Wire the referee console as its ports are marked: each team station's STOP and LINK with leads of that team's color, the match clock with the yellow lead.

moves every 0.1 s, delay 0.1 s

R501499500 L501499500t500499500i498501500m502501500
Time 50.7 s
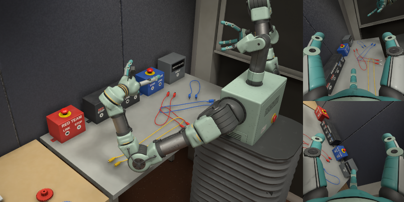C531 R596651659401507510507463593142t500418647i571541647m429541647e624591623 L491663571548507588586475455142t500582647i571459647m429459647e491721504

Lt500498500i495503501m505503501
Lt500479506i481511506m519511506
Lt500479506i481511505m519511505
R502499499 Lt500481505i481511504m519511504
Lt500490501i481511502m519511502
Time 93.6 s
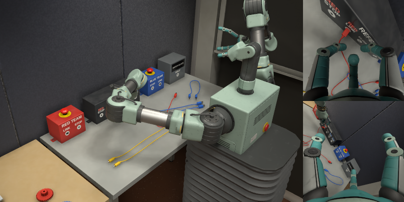C531 R591656651401507515512463592142t500418647i571541647m429541647e618596613 L467724620465580549468441574035t500527640i525486646m518511596e469673523

L542497517503536514500
L542498517503536515500
L542498517503536515500
L542499518503537515500
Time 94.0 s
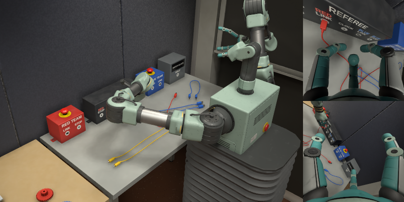C531 R591656651401507515512463592142t500418647i571541647m429541647e618596613 L480723626475574562507437577035t500527640i525486646m518511596e469675524

L542499518503537515500
L541499518503536515500e503501511
L541498518503536515500e503497511
L541498518503536514500
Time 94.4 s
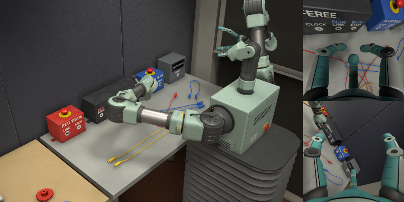C531 R591656651401507515512463592142t500418647i571541647m429541647e618596613 L492723632489569571545439566035t500527640i525486646m518511596e469675527

L541498518503536514500
L540499519503536514500
L540499519503536515500
L540500519503536515500
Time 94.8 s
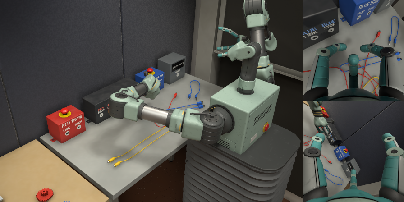C531 R591656651401507515512463592142t500418647i571541647m429541647e618596613 L505723638507567574574447541035t500527640i525486646m518511596e471673532

L541500519503536515500
L541502519503536515500
L541503519503536515500
L541505520503537515500
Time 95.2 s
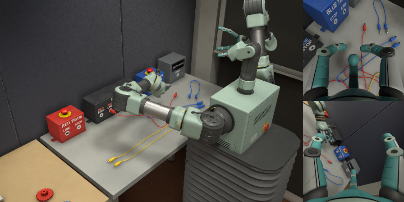C531 R591656652401507515512463592142t500418647i571541647m429541647e618596613 L518724644524568570591460508035t500527640i525486646m518511596e475670541

L540505520503537515500
L541506520503537515500
L540506519503536514500
L536505516503531512500
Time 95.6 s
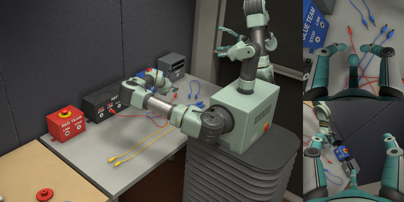C531 R591656652401507515512463592142t500418647i571541647m429541647e618596613 L530727651538571559592475471035t500527640i525486646m518511596e481671552

L530504513503525509500
L520502507502516506500
hold
hold
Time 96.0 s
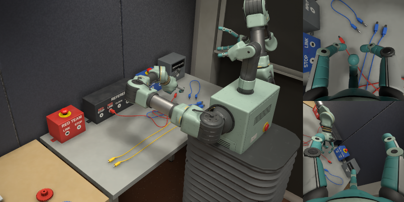C531 R592656652401507515512463592142t500418647i571541647m429541647e618596613 L538728654544573552586483451035t500527640i525486646m518511596e486674559

hold
hold
hold
B499499500
B492494500
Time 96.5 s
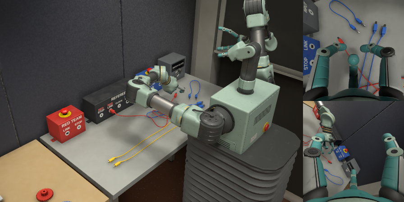C531 R591656652401507515512463592142t500418647i571541647m429541647e618596613 L538728654545573551585483450035t500527640i525486646m518511596e486674559

B481485500
B469476500
B463471500
L506497499500501501500 B465472500
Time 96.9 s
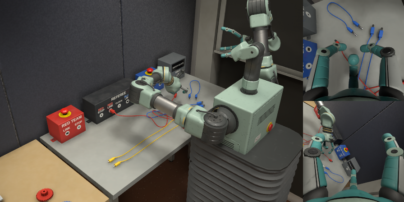C531 R601656650401508515511463592142t500418647i571541647m429541647e632596611 L548728653545573552585483450035t500527640i525486646m518511596e499673558

B474479500
L494502501
hold
hold
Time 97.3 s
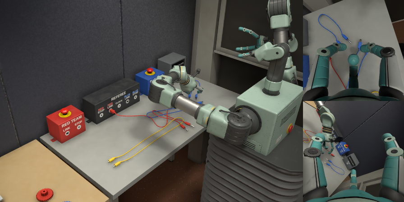C531 R616656650401506515512463592142t500418647i571541647m429541647e638596611 L562728652544574551585484450035t500527640i525486646m518511596e508675557

hold
hold
hold
hold
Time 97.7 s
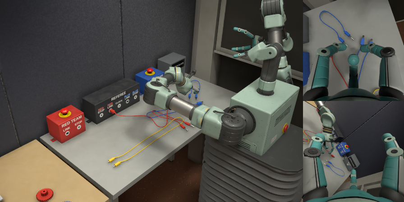C531 R613656650401507515512463592142t500418647i571541647m429541647e640596611 L560728652545573551585483450035t500527640i525486646m518511596e508674557

hold
hold
hold
hold
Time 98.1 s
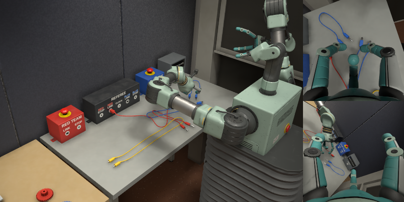C531 R613656650401507515512463592142t500418647i571541647m429541647e639596611 L560728652545573551585483450035t500527640i525486646m518511596e508674557

hold
hold
hold
hold
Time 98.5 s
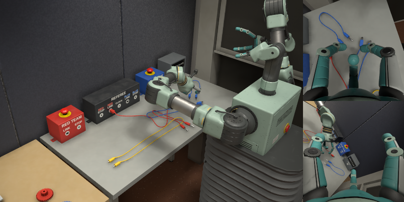C531 R614656650401507515512463592142t500418647i571541647m429541647e640596611 L560728652545573551585483450035t500527640i525486646m518511596e508674557

hold
hold
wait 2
L503504499
L506511500
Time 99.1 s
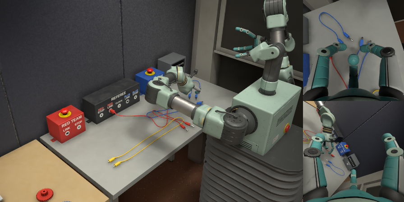C531 R613656650401507515512463592142t500418647i571541647m429541647e640596611 L560728652545573551585483450035t500527640i525486646m518511596e508674557

L511522501
L515529503
L517534503500500499500
L517534503501500499500
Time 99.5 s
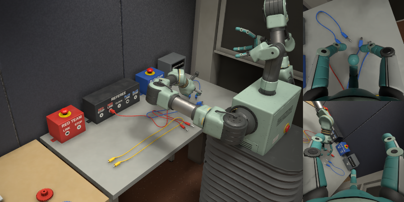C531 R613656650401507515512463592142t500418647i571541647m429541647e640596611 L563735653545573551585483450035t500527640i525486646m518511596e510679560

L516531503
L513528502
L510523502
L508518502
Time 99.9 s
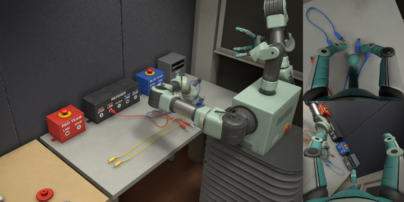C531 R613656650401507515512463592142t500418647i571541647m429541647e639596611 L568745655546573551585483450035t500527640i525486646m518511596e512685563

L506514501
L504510500
hold
Lt500498497
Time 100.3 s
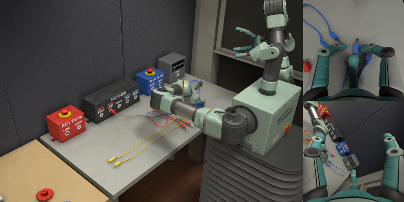C531 R613656650401507515512463592142t500418647i571541647m429541647e639596611 L569749656546572552585483450035t500526640i525486646m518511596e513687564

Lt500500497
L501502498t500503497
Lt500503497
Lt500502497
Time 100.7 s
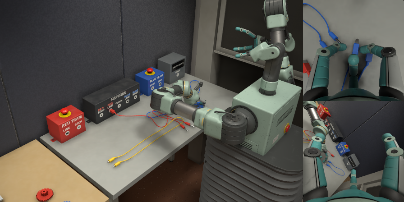C531 R613656650401507515512463592142t500418647i571541647m429541647e639596611 L570750656546572552585482450035t500526636i525486646m518511596e513688564

Lt500498496
Lt500494497
Lt500491498
Lt500497503
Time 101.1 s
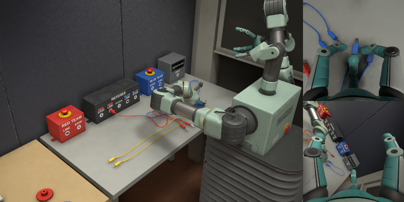C531 R613656650401507515512463592142t500418647i571541647m429541647e639596611 L570750655546573551585483450033t500523632i525486646m518511596e513688564

Lt500502505
Lt500505506
Lt500494504i492505502
Lt500493502i488507498
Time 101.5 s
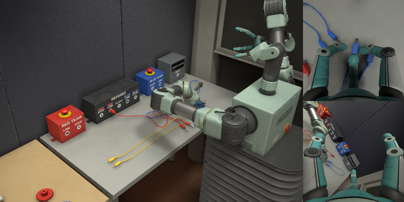C531 R613656650401507515512463592142t500418647i571541647m429541647e639596611 L570750656546573552585483450033t500523637i525486647m518511596e513688564

Lt500486502i487507497
Lt500488500i485508494
Li487508495
Lt500490496i487510494
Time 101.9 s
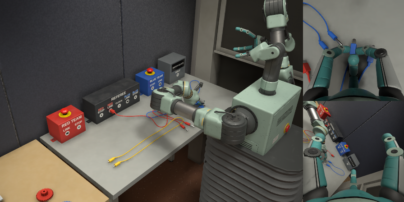C531 R613656650401507515512463592142t500418647i571541647m429541647e639596611 L570750656546573552585483450017t500512640i513490646m518511596e513688564

Lt500489493
Lt500490494
Lt500491494
Lt500493495i489511493
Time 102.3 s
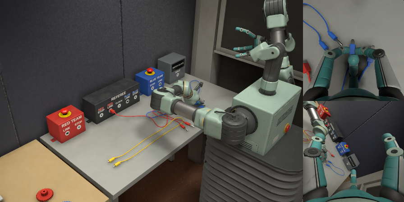C531 R613656650401507515512463592142t500418647i571541647m429541647e639596611 L570750656546572552585483449016t500511640i512489646m518511596e513688564

Lt500494495
hold
hold
hold
L500494498
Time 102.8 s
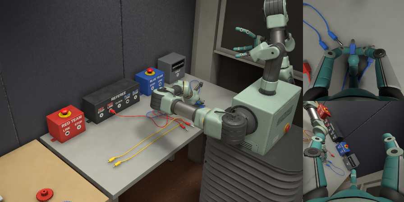C531 R613656650401507515512463592142t500418647i571541647m429541647e639596611 L570750656546573552585483450016t500512640i512490646m518511596e513688564

L499486498
L495473497500498498500
L489461496500496495500
L478452492499491488500
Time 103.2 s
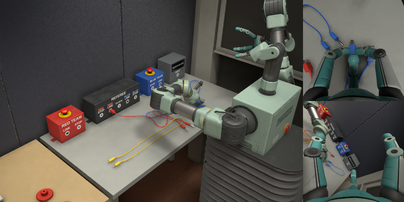C531 R613656650401507515512463592142t500418647i571541647m429541647e639596611 L569746655546572552585482450016t500512640i510489646m518511596e512685563

L467447490499485480500
L458443487498481475500
L452442485498479472500
L448446484498478471500
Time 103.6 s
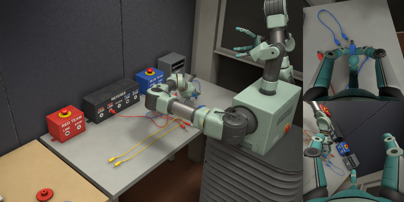C531 R613656650401507515512463592142t500418647i571541647m429541647e639596611 L560730653550564558586465464016t500512640i509489646m518511596e503683552

L447453484498478470500
L447465484498477469500
L448477484498476469500
L448488484498476469500
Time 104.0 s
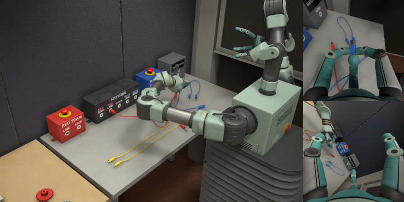C531 R613656650401507515512463592142t500418647i571541647m429541647e640596611 L544716649553549569577438485016t500512640i509489646m518511596e496686538

L447495484499476469500e487526458
L447499484499476468500e490527461
L447500484499475468500e492525461
L447500484498475468500e495525466
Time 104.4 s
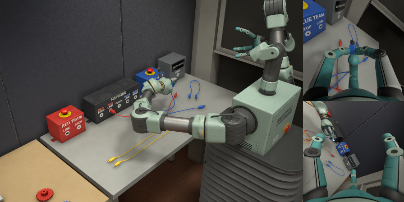C531 R613656650401507515512463592142t500418647i571541647m429541647e640596611 L527714645547534581554416503016t500512640i509489646m518511596e492694525

L447501484498475469500e496522467
L448504484498476469500e498521470
L448509484498476469500e499519472
L448515484498476468500e500518475
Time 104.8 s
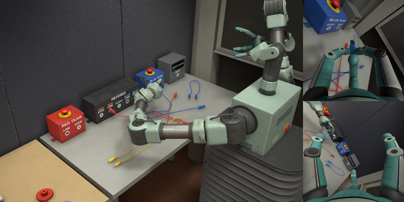C531 R613656650401507515512463592142t500418647i571541647m429541647e640596611 L511714641534522591521403515016t500512640i509489646m518511596e491700515

L447522484498475468500
L448527485498475468500
L449529485498476470500
L456526487498479474500
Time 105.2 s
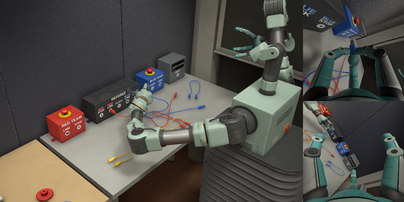C531 R613656650401507515512463592142t500418647i571541647m429541647e639596611 L494721636516516598483403518016t500512640i509489646m518511596e491705508

L464522489499483479500
L478513493499489486500
hold
L496501498500497497500
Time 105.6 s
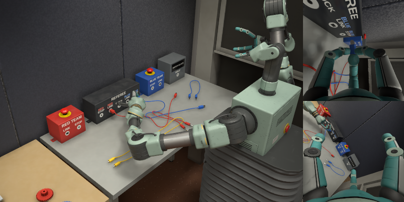C531 R613656650401507515512463592142t500418647i571541647m429541647e639596611 L483728633502515599460410515016t500512640i509489646m518511596e492707506

hold
hold
hold
hold
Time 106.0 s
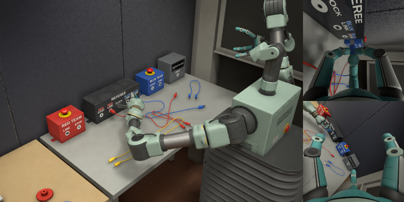C531 R613656650401507515512463592142t500418647i571541647m429541647e639596611 L482728633501515599458410514016t500512640i509489646m518511596e492707506

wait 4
L499503502500500503500
L496509504500500507500
L494518508499499512500
L492525510499499515500
L491526511499499513500
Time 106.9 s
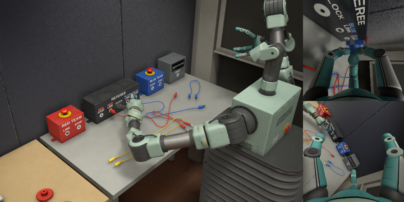C531 R613656650401507515512463592142t500418647i571541647m429541647e639596611 L480732635499516599467407514016t500512640i509489646m518511596e493711508

L491526510499499510500
L492520508
L495514505
L497508502
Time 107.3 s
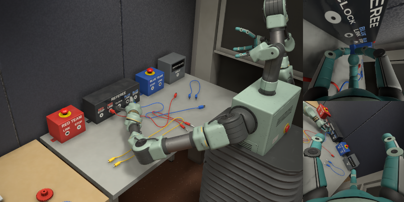C531 R613656650401507515512463592142t500418647i571541647m429541647e639596611 L477740638497516599475404515016t500512640i509489646m518511596e497719512

hold
hold
hold
hold
hold
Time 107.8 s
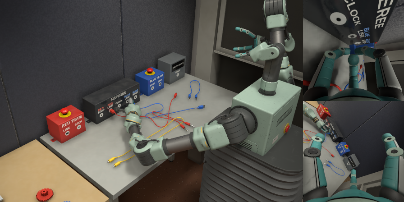C531 R613656650401507515512463592142t500418647i571541647m429541647e640596611 L477741638497516599475404515016t500512640i509489646m518511596e497720513

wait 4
L498497501500501501500
L495496503499501502500
hold
hold
L499497501
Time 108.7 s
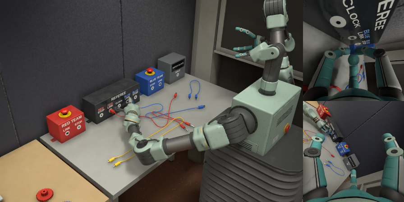C531 R613656650401507515512463592142t500418647i571541647m429541647e639596611 L475741639497517598476404516016t500512640i509489646m518511596e497720514

L499498501
L498498502
L497498503
L496498504
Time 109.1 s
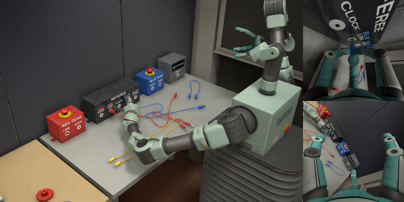C531 R613656650401507515512463592142t500418647i571541647m429541647e640596611 L475741640497517598477404516016t500512640i509489646m518511596e498720515

L496498504
L495498504
L495498505
L496498505
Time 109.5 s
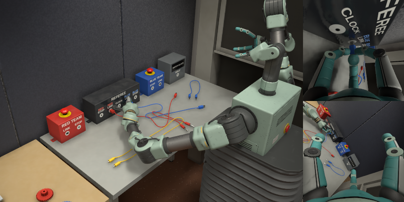C531 R613655649401507515512463592142t500418647i571541647m429541647e639596611 L473740641497517598477404516015t500511639i508488645m518511596e498721517

L496499505
hold
hold
hold
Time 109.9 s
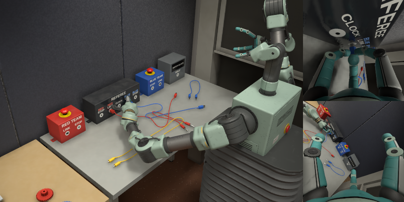C531 R613655649401507515512463592142t500418647i571541647m429541647e639596611 L472740642497517598477404516015t500511639i505487644m518511596e499721519

hold
hold
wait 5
Lt500514500i508496499
Lt500512500i510500499
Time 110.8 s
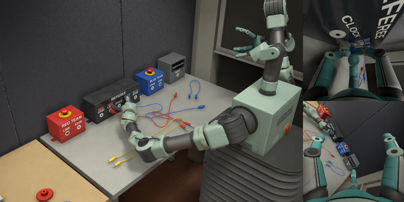C531 R613655649401507515512463592142t500418647i571541647m429541647e639596611 L472741642497517598477404516016t500513638i505488643m518511596e499721519

Lt500512499i513505499
Lt500513500i514501501
Lt500509501i515495503
Lt500505502i512492504
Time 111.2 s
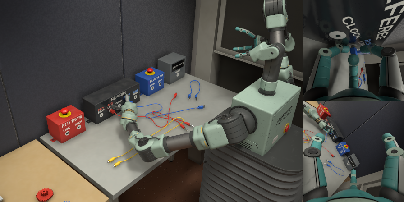C531 R613656650401507515512463592142t500418647i571541647m429541647e640596611 L472741643497517598477404516034t500530639i521489643m518511596e499721519

Li511492504
Lt500499501i514491504
Li517491503
Li519492502
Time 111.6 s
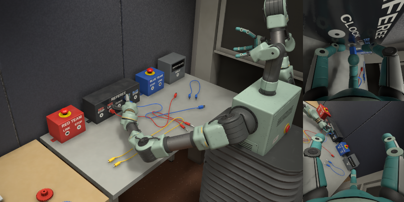C531 R613655649401507515512463592142t500418647i571541647m429541647e639596611 L473740642497517598476404516040t500531640i526480646m518511596e499721519

Li521495502
Li521499502
Li520504502
Li518506502
